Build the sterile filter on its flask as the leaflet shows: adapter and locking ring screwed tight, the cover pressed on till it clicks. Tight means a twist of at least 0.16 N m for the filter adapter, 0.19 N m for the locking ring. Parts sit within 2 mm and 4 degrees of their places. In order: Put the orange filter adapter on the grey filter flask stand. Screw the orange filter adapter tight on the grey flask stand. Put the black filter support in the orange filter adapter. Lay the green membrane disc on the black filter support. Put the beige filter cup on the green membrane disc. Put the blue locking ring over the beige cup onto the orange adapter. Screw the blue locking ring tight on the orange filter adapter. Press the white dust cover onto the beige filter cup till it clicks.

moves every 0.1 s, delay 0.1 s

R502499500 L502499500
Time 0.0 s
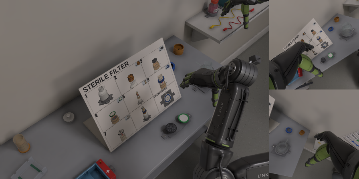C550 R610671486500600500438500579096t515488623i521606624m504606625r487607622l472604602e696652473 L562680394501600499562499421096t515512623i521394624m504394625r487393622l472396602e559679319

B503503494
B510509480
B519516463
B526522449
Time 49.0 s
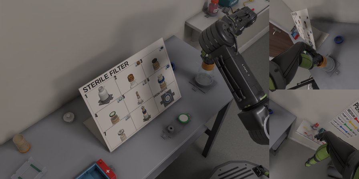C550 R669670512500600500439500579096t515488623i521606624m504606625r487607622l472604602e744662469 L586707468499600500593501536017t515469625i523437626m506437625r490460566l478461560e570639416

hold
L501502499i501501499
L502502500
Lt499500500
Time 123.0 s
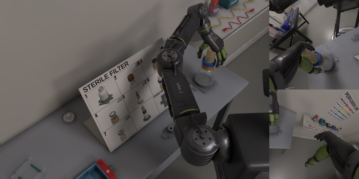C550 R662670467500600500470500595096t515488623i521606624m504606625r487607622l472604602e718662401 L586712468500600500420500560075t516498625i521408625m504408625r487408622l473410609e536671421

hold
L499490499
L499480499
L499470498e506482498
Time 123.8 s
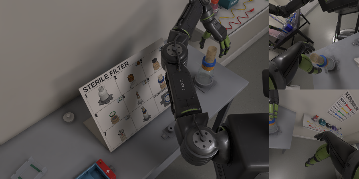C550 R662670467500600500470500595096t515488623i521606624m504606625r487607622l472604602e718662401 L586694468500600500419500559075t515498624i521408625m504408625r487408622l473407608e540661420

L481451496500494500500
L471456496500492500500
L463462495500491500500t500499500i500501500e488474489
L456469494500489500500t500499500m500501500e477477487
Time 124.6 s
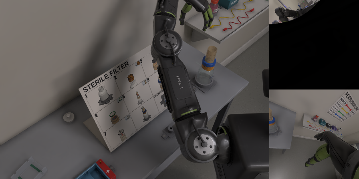C550 R662670467500600500470500595096t515488623i521606624m504606625r487607622l472604602e718662401 L558661465501600500406501533074t515498624i521409625m504409625r487408622l473407608e528643411

L448492490500484500500t500499500
L448496488500485500500
L448498487500485500500t500499500i500501500
L448500487500485500500i500501500e471502478
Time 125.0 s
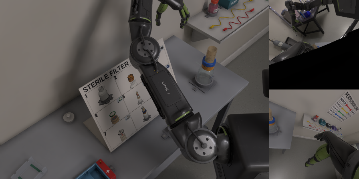C550 R662670467500600500470500595096t515488623i521606624m504606625r487607622l472604602e718662401 L535658461501600500400501510073t515497624i521409625m504409625r487408622l473407608e511643402

L449503486500485500500i501500500
L449505484500484500500i500499500
L450507483500484500500i500499500m500501500r500501500l500501500
L451509482500485500500i499500500
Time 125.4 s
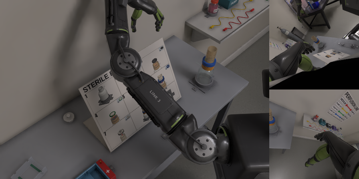C550 R662670467500600500470500595096t515488623i521606624m504606625r487607622l472604602e718662401 L512660456501600500401501486073t515497624i521409625m504409625r487408622l473407608e497645391

L452511482500485500500e478509475
L454513481500485500500l500501501e480509474
L454515480500485501500t500499500i500501500l500499500e481512474
L455517479500485501500l500501500e482514475
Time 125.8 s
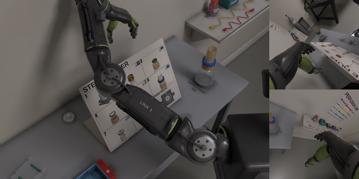C550 R661670467500600500470500595096t515488623i521606624m504606625r487607622l472604602e718662401 L490665448501600500407501463072t515497624i520409625m504409625r487409622l472408608e486650380

L457519479500485500500l500499500e484515475
L458522478500484500500e485517473
L459523477501484500500l500499500
L461524477501485500500
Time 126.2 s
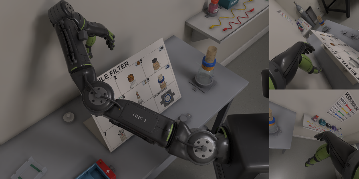C550 R661670467500600500470500595096t515488623i521606624m504606625r487607622l472604602e718662401 L470674438501600500419501442071t515496624i521410625m504409625r487409622l472407608e479657368

L463527478500485500500m500501500l500501500
L465530478500485500500
L466533479500485501500
L469535480500485501500l500501501
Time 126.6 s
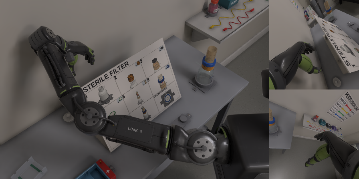C550 R661670467500600500470500595096t515488623i521606624m504606625r487607622l472604602e718662402 L453687429501600501435502424071t515496624i521410625m504410625r487409622l472408608e474666356

L471537480500485500500r500501500l501502501
L474540482500486500500l500501501
L478543485501488500500l500499500
L483545487501490500500
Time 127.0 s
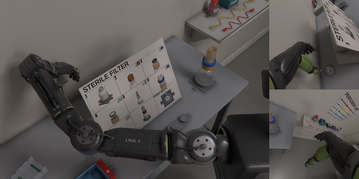C550 R661670467500600500470500595096t515488623i521606624m504606625r487607622l472604602e718662402 L439705420501600500454501411071t515496624i521410625m504410625r487410622l473409609e472674346

L486545489500491500500
L491539493500493500500
L495533496501494500500
L498527498501496501500
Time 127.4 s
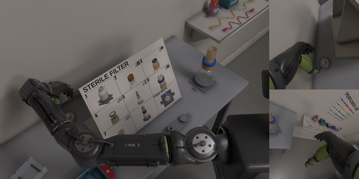C550 R661670467500600500470500595096t515488623i521606624m504606625r487607622l472604602e718662402 L432724415501600501466501406071t515496624i521410625m504410625r487410622l472408608e472678340

L500521498500498501500
L501510499
L501502499
hold
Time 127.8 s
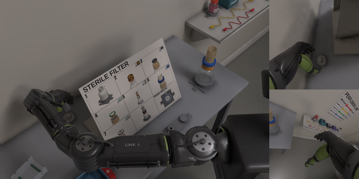C550 R661670467500600500470500595096t515488623i521606624m504606625r487607622l472604602e718662402 L432734415500600501470501405071t515496624i521410625m504410625r487410622l472408608e472678339

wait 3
L502498500
L503498501
L503498501
hold
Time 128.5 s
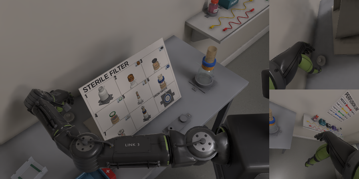C550 R661670467500600500470500595096t515488623i521606624m504606625r487607622l472604602e718662402 L432734415500600501470501405071t515496624i521410625m504410625r487410622l472408608e472678339

L502498499
hold
hold
Lt500501500i501499500
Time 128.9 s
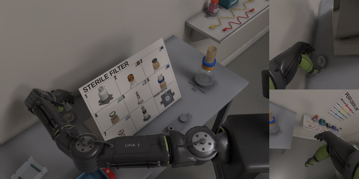C550 R661670467500600500470500595096t515488623i521606624m504606625r487607622l472604602e718662402 L432734415500600501470501405071t515496624i521410625m504410625r487410622l472408608e472678338

Lt500505500i501494500m500496500r500510499l501505501
Lt500511500i502488500m501490501r501534486l503529501
Lt500514499i502488499m502486500r502546462l507549483
Li502494500m502488500r503534451l506544459
Lt500505499i501496499r502514466l506519454
